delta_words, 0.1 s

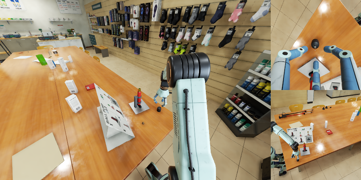R 215 546 558, 0 100 0, -67 0 -74, 52, tips 0 -34 146, 29 17 147, -29 17 147. Base. Camera 650, 0 59 80, 100 0 0

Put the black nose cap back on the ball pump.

R down 2 away 1 open 1t500500500i501501500m500500500 B500500500
